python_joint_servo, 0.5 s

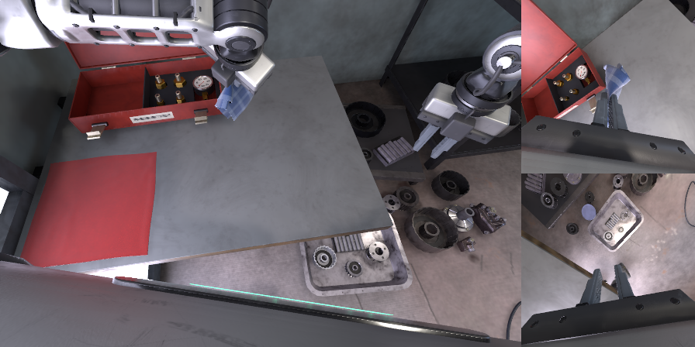R joints 82 56 -98 98 -96 77 -113, 445 -279 86, -1 0 -100, -39 -92 0, 24. L joints 84 29 -94 107 51 -90 49, 503 112 163, 51 19 -84, -39 -82 -42, 5. Torso joints 459. Base. Head 8 60. Camera 106 9 495, 50 7 -87, 14 -99 0
right.servo_j([1.431, 0.977, -1.707, 1.719, -1.682, 1.340, -1.977])
right.gripper.move(0.024)
left.servo_j([1.468, 0.508, -1.634, 1.861, 0.888, -1.579, 0.856])
left.gripper.move(0.005)
torso.move(0.459)
base.move(0.000, 0.000, 0.000)
head.move(0.138, 1.047)

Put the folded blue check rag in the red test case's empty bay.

right.servo_j([1.429, 0.976, -1.710, 1.717, -1.683, 1.335, -1.977])
left.servo_j([1.493, 0.596, -1.669, 1.859, 0.802, -1.476, 0.681])
left.gripper.move(0.001)
torso.move(0.462)
